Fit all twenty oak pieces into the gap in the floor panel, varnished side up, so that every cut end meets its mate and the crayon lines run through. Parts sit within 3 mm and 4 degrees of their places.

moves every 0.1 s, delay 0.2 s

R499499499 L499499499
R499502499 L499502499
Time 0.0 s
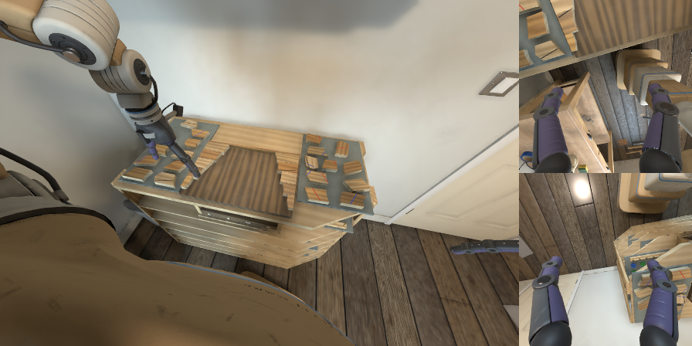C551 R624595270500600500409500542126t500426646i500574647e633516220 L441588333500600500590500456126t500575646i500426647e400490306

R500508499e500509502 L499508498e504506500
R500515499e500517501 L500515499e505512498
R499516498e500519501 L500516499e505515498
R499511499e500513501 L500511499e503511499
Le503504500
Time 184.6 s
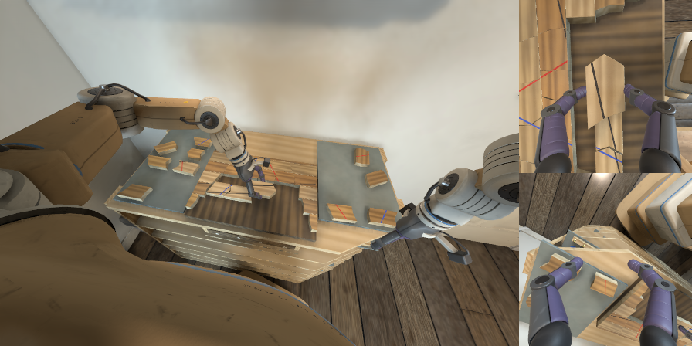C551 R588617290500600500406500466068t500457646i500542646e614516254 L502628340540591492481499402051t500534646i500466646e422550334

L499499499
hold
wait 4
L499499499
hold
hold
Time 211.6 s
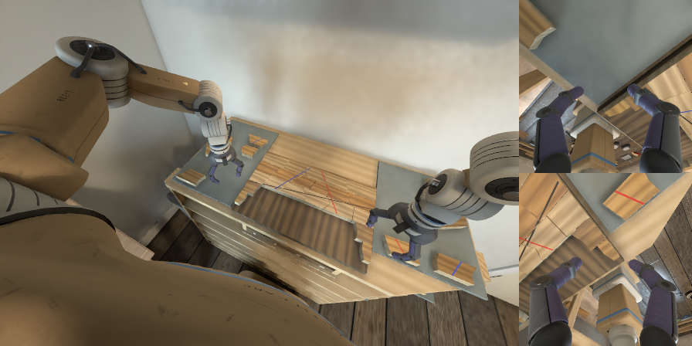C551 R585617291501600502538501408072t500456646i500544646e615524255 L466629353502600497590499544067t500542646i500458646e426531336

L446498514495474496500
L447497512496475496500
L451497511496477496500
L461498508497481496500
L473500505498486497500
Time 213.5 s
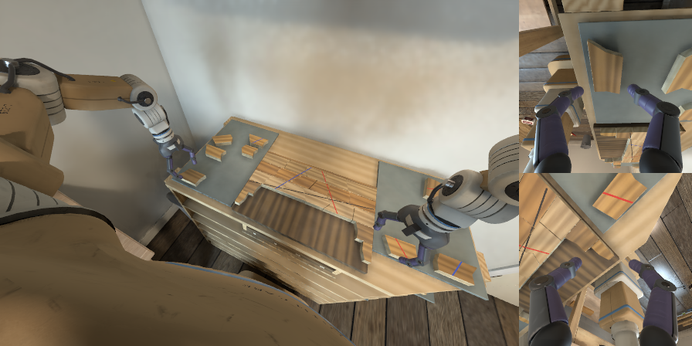C551 R587616289500600500534500406072t500456646i500544646e619524251 L428630363519598491543500590067t500542646i500458646e397535324

L499517501501501500500
L499518500
L500515499
L500511498
L501507498
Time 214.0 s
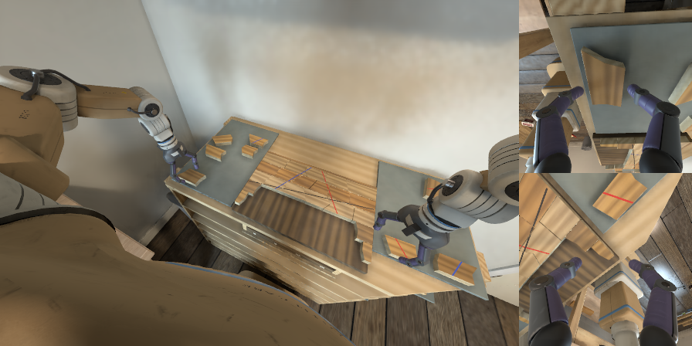C551 R587616289500600500534500406072t500456646i500544646e619524251 L427639364519598491544500590067t500542646i500458646e400539326

hold
L500499499
L500498499
hold
Lt500494500i500506500
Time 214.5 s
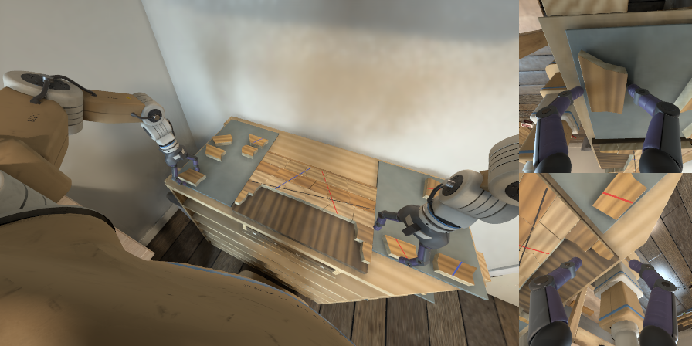C551 R587616289500600500534500406072t500456646i500544646e619524251 L427642364519598491544499590067t500542646i500458646e401541326

Lt500488500i500512500
Lt500488500i500512500
Lt500498500i500503500
Lt500494499i500512498
Lt500487496i500522494
Lt500483496i500526493
L501498498
L502497498t500480495i500527492
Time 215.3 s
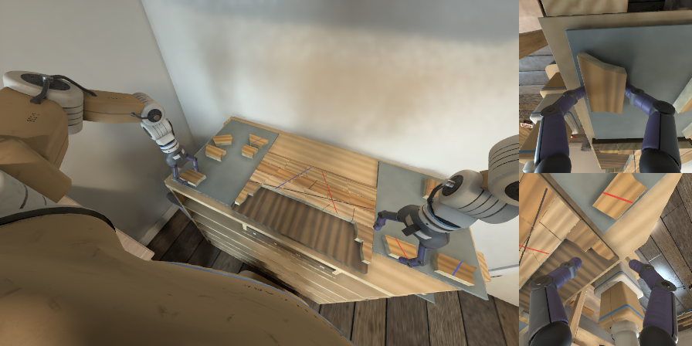C551 R587616289500600500534500406072t500456646i500544646e619524251 L427642364519598491544499590051t500534646i500466646e401541326

L502493498
L502489498
L506484496
L513481493
L524480487
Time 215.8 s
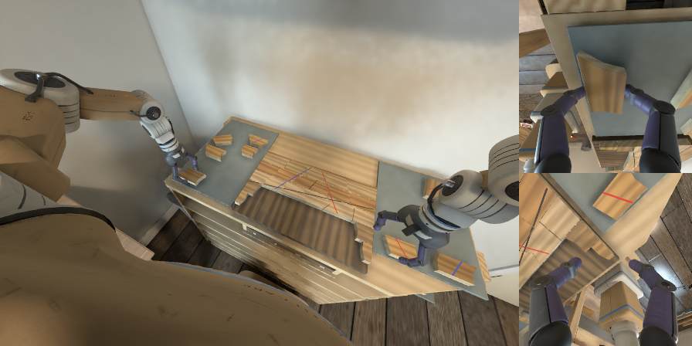C551 R587616289500600500534500406072t500456646i500544646e619524251 L428640363519598492544499590051t500534646i500466646e400540326

L535483482e504491502
L546488477e510495507
L553493473e517497510
L556495471
L556494471
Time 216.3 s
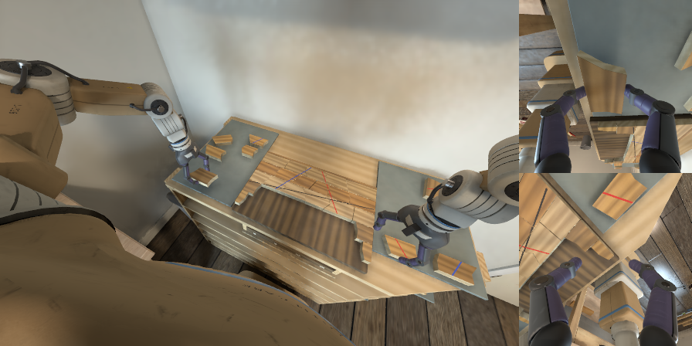C551 R587616289500600500534500406072t500456646i500544646e619524251 L446632355518598492544499590051t500534646i500466646e400536326

L556494471
L557495471
L556496472
L554497472
L556496472e552502509
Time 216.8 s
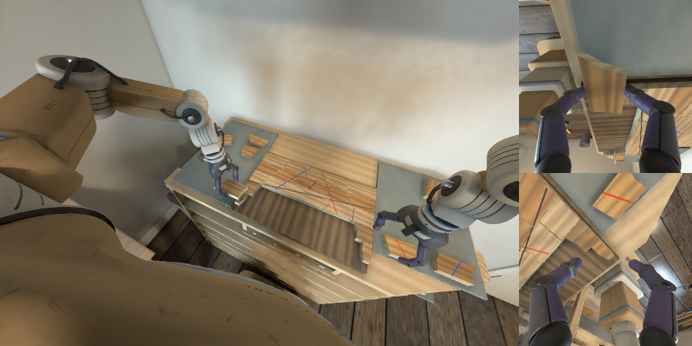C551 R587617289500600500534500406072t500456646i500544646e618524252 L476631341518598492544499590051t500534646i500466646e415537333

L555496473e554501505
L555496473e554501500
L555495474
L555495474
L554495472
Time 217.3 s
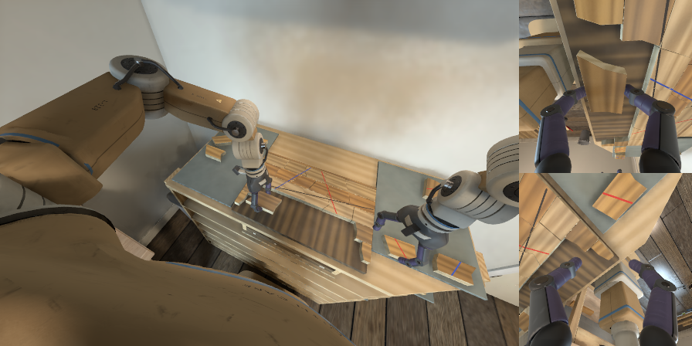C551 R587617289500600500534500406072t500456646i500544646e618524252 L507630326518598491544500590051t500534646i500466646e442538337

L552494473
L547495476
L540497480
L529500486
L516502491
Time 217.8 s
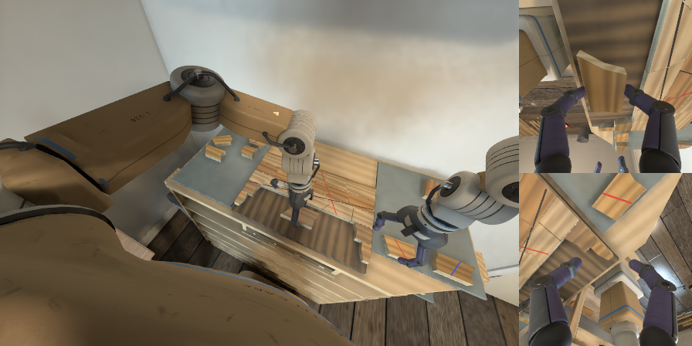C551 R587617289500600500534500406072t500456646i500544646e618524252 L533628314518598491544500590051t500534646i500466646e471540329

L507503495
L501502499
L498501500
L498500500
hold
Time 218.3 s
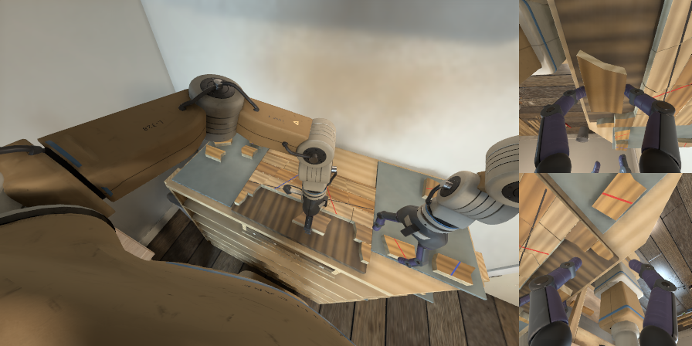C551 R586617289500600500534500406072t500456646i500544646e618524252 L542630310518598492544500590051t500534646i500466646e480541323

hold
L498498499500499500500
hold
L498500500
L497504500
L496508500
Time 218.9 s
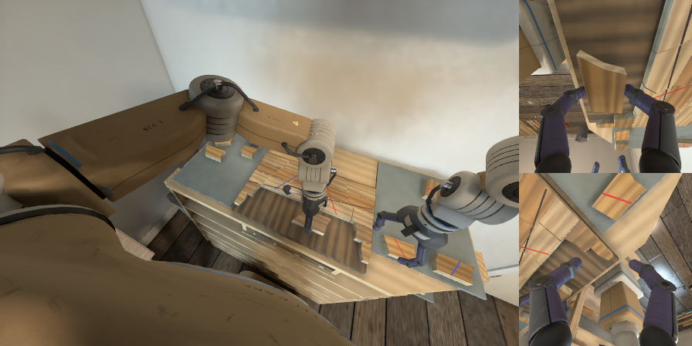C551 R587617289500600500534500406072t500456646i500544646e618524252 L542630310518598492543500590051t500534646i500466646e479542324

L495513500
L495514501500501500500
L496514500
L498512499
L498509499
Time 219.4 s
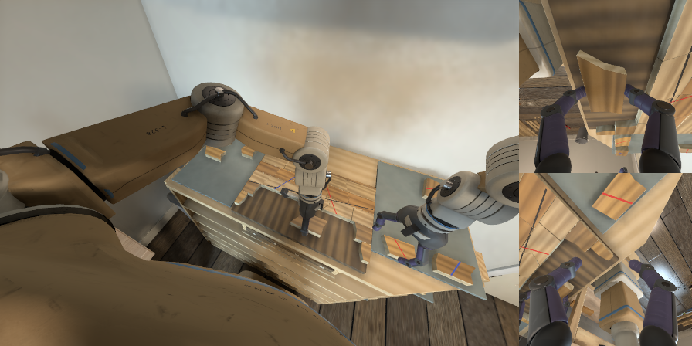C551 R587617289500600500534500406072t500456646i500544646e618524252 L541636310518598491544500590051t500534646i500466646e479545323

L498507499
L499503500
L499500500
hold
hold
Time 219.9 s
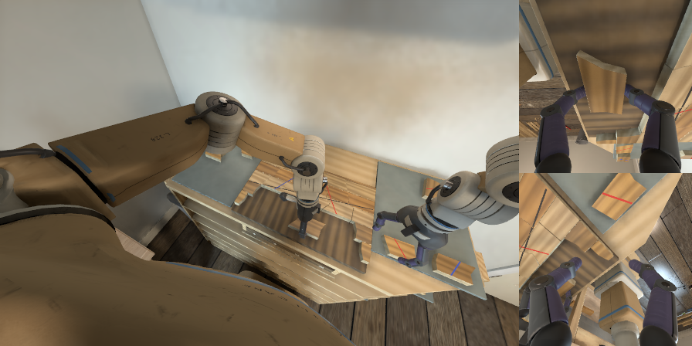C551 R587617289500600500534500406072t500456646i500544646e618524252 L540641310518598491544500590051t500533646i500466646e479549323

R505499499500502500500t500503500i500496500 Lt500490498i500514497
R513500499500503500500t500507500i500491500 Lt500501500i500501500
R525502496500504500500t500503500i500496500 L499496500t500502500i500498500
R535504493500506500500t500499500i500501500 L498492500t500504500i500497500
R546504489500508500500 L494485501t500507500i500493500
R553502486500509500500 L489480504500500501500t500507500i500493500
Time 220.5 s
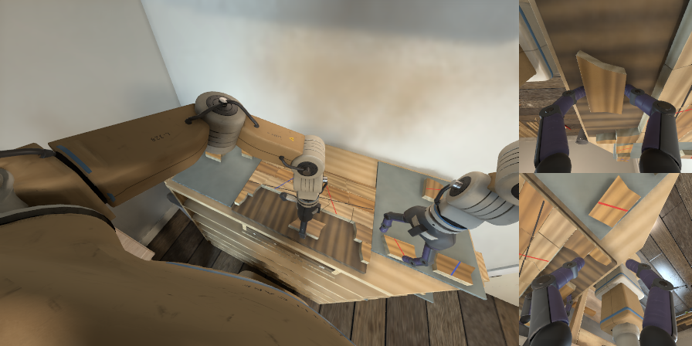C551 R593618289500600500530500405062t500460646i500538646e621525249 L541641311518598491544500590054t500535646i500464646e480548323

R555502483500510499500 L480478508501500502500t500505500i500496500
R553502481501510499500 L470478513501500503500e481479514
R552502477500510499500 L461480519502500504500e477480516
R552503474500510499500e510503474 L455482523502500505500
R550504471500510499500 L452483524502500506500
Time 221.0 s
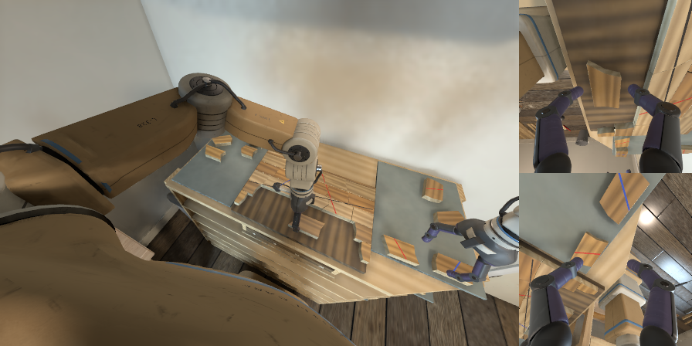C551 R621620282499600500514500401068t500458646i500541646e630527233 L532631314516598493544499590068t500543646i500458646e472540328

R547504469500510499500 L449484525502500506500
R541504469500510499500 L448486525502500506500
R534502473500509499500 L449487524502500506500
R523501480500506499500 L456488520502500505500e474485503
R515500487500504499500 L462489516502500505500e479481501
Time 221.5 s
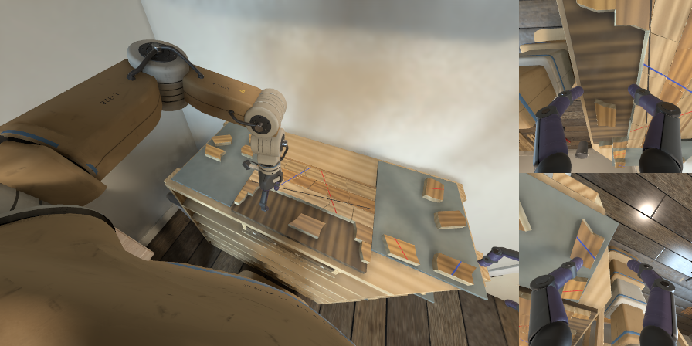C551 R648623266499600500495500400068t500458646i500542646e635529218 L507622328507600497544499590068t500543646i500458646e453531335

R507499494 L473491511e487484499
L483494507500500502500e493492499
L491496503e497499500
R498498500500500500500 L496498500500500501500e502501500
hold
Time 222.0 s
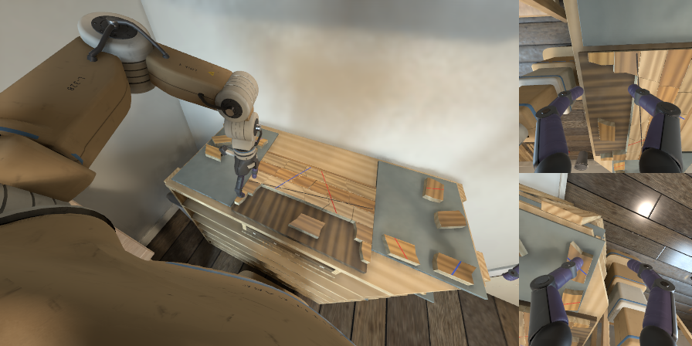C551 R656623260500600500488500401068t500458646i500542646e636530215 L490618336501600500544500590068t500543646i500458646e441524336

hold
hold
hold
R497497499 L498500500
R496497500 L497500501
hold
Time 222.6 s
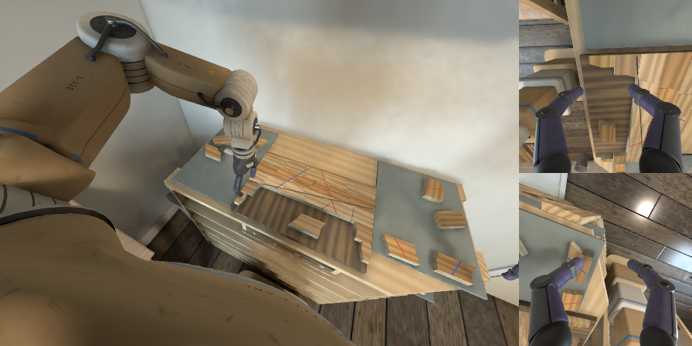C551 R656624261500600500488500401068t500458646i500542646e636530215 L489617336500600500544500590068t500543646i500458646e441524336

hold
L498499499
hold
B500500502
B500500510
B500498523
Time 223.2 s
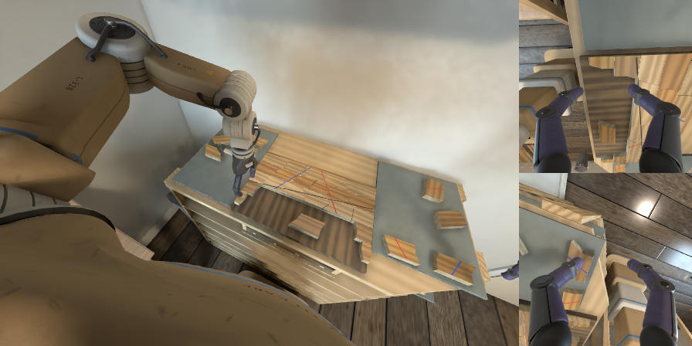C551 R655623261500600500488500401068t500458646i500542646e636530215 L489618336500600500544500590068t500543646i500458646e441524336

B500497537
B500496550
B500495561
B500495568
B500495572
